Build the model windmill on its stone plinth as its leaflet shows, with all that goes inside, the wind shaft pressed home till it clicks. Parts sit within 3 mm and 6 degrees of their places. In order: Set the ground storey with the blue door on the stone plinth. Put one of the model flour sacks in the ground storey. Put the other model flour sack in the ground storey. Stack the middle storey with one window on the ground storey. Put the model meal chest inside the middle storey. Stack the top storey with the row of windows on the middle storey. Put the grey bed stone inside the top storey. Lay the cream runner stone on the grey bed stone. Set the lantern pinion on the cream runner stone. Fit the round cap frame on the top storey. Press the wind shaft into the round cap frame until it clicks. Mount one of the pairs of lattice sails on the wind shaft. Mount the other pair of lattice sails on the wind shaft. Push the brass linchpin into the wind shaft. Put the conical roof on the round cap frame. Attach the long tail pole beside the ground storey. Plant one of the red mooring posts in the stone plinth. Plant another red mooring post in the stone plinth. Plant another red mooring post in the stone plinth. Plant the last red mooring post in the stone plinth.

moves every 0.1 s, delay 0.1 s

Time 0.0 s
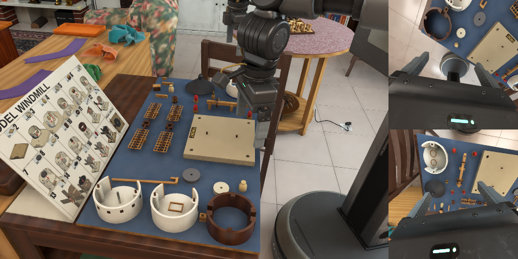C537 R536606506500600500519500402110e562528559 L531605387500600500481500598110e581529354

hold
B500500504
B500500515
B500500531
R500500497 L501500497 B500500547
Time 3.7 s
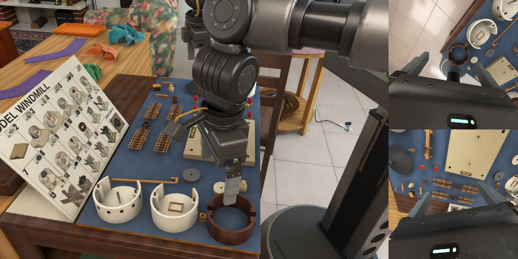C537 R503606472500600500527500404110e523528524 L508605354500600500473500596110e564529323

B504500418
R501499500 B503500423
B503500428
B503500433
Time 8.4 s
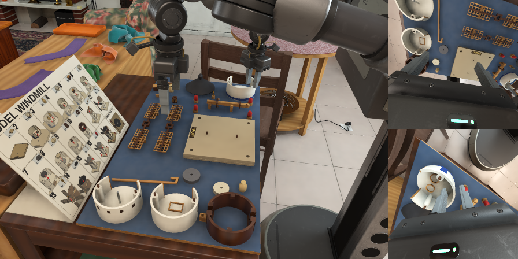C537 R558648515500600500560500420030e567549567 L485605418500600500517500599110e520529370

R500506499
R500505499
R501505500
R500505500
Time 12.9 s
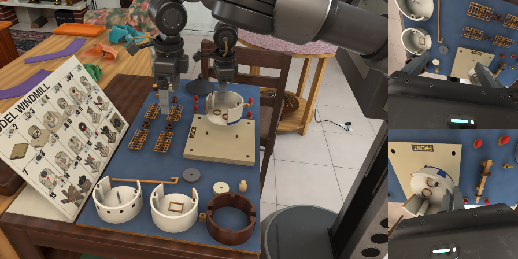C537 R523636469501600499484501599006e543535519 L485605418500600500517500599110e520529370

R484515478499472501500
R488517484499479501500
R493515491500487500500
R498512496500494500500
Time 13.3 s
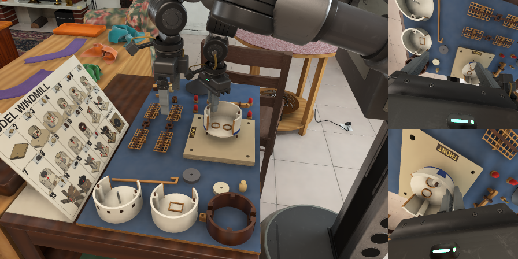C537 R515643460500600499444501583006e540541506 L485605418500600500517500599110e520529370

R500507499
hold
hold
hold
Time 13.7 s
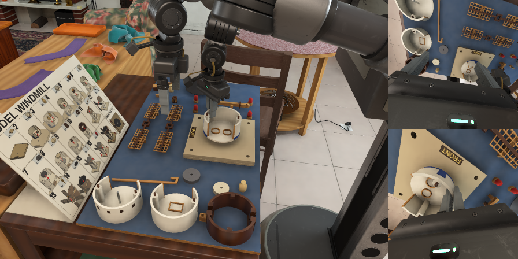C537 R515646459500600499442501581006e540542505 L485605418500600500517500599110e520529370

R500500500500499500500
R500502500
R500503500500499501500
R500504500
R500505500500499500500
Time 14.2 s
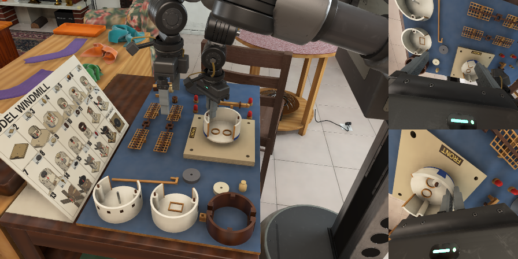C537 R515646459500600500441500581006e540543505 L485605418500600500517500599110e520529370

R500506500
R501506500
R500505500
R500505500
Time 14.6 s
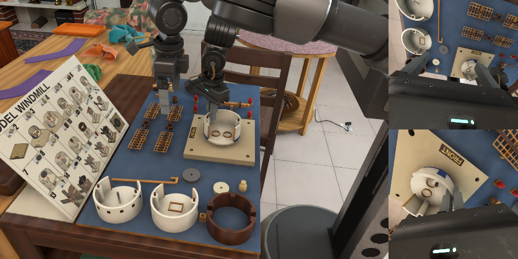C537 R515649459500600500440500580006e539545505 L485605418500600500517500599110e520529370

R500505500
R500505500
hold
R500500500
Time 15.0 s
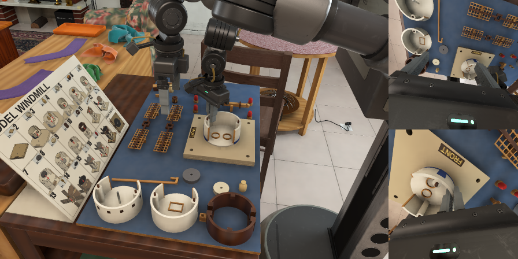C537 R515650459500600500440500580006e539546504 L485605418500600500517500599110e520529370

hold
hold
hold
hold
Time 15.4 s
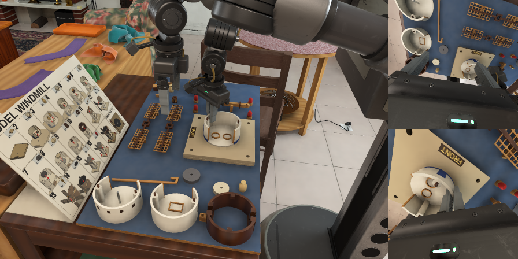C537 R515650459500600500440500580006e539546504 L485605418500600500517500599110e520529370

hold
R500500501500500500518
hold
hold
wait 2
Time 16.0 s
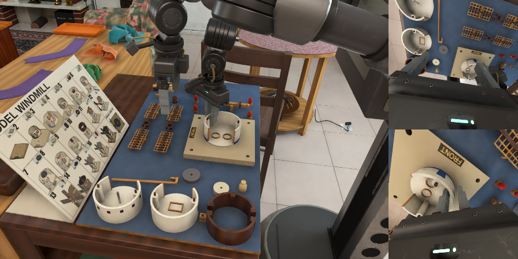C537 R515650459500600500440500580024e539546504 L485605418500600500517500599110e520529370

hold
R500494499 L505498498500501500500
R500481499 L515495493500503500500e504490485
R496468508 L529497487500505500500e508482473
R487462524 L544504479500509500500e513475464
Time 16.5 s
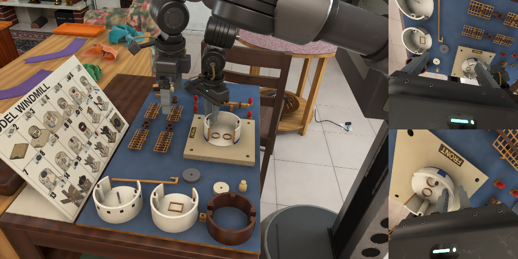C537 R515646459500600499440500580024e540541506 L488604416500600500520500598110e522525364

R477465541 L554515475500512500500e515477462
R470471552 L556526475500514500500e511490464
R467477557 L552536477500515499500e504508470
R466480558 L547544479500516499500e497525474
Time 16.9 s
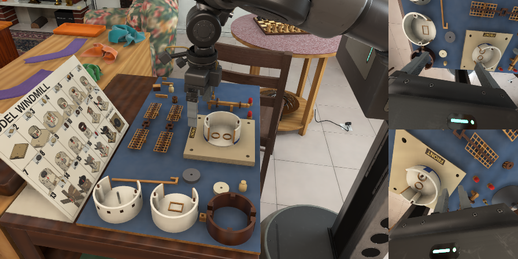C537 R506632476500600500440500580024e544532517 L509611406499600500536501593110e526521350

R465483559e505499523 L543550480500516499500e493536479
R466488558e502508519 L540551481500515499500e492539485
R466494560e499516513 L537551483500514499500e492538490
R466499560e496521504 L532548486500512500500e493537494
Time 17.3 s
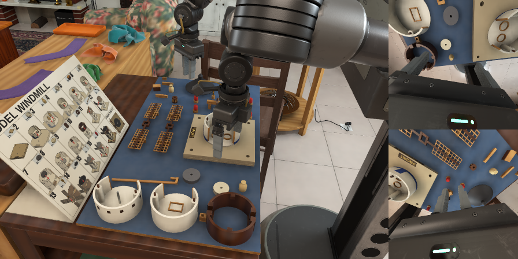C537 R492626500500600499440501580024e545534525 L526631398500600500555500584110e523536344

R466503559e493526494 L525543489500509500500e494535497
R469507555501500500500e490533481 L516537492500505500500e495530499
R475508544e489535474 L508528496500503500500
R483506528 L503519499
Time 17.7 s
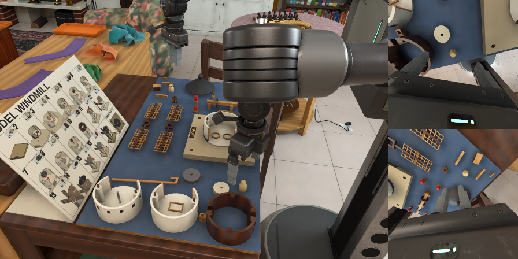C537 R480628523501600499440501580024e541546520 L534648394500600500564500577110e521548344

R490502514 L501510500
R496500505
L500500500
hold
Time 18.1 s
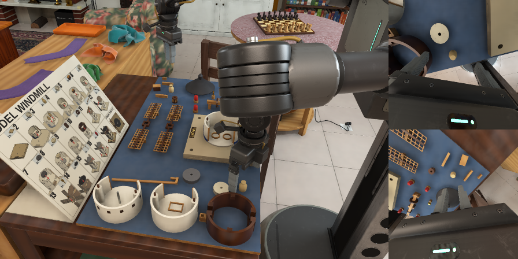C537 R477629529501600500440501580024e540550516 L535652394500600500564500576110e520551344

hold
L500500500500500500460
L500500500500500500460
L500500500500500500460
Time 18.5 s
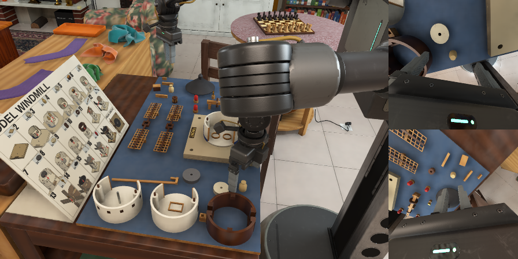C537 R477629529500600500440500580024e540550516 L535652394500600500564500577110e520550344

L500500500500500500460
L501500500500500500460
L501500500500500500467
hold
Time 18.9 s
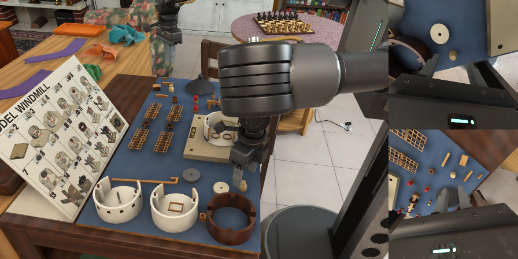C537 R477629529500600500440500580024e540550516 L535652394500600500564500577059e520551344

L500499500
L500500500
L499506500
L499513500
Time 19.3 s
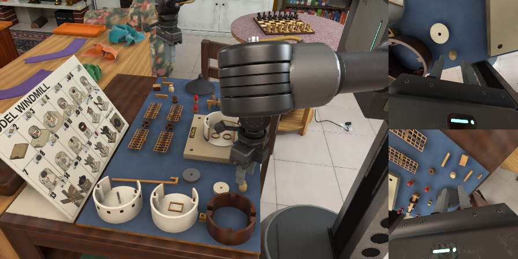C537 R477629529500600500440500580024e540550516 L535652394500600500564500576040e520550344

L499520500
L500523500
L500520500501500499500
L500513500
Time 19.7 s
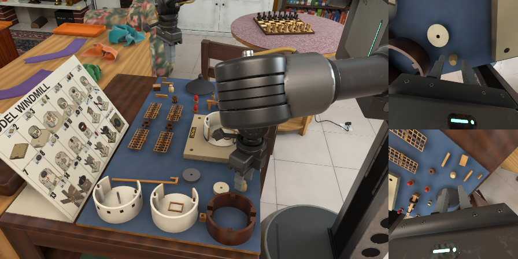C537 R477629529500600500440500580024e540550516 L535659394500600500564500576040e520557345

hold
hold
L500500500
hold
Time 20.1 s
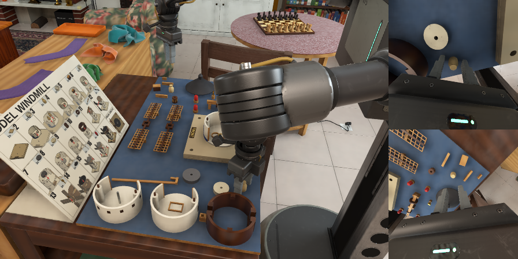C537 R477629529500600500440500580024e540550516 L534662394501600500564499577040e520560344

hold
L500500500500500500460
hold
hold
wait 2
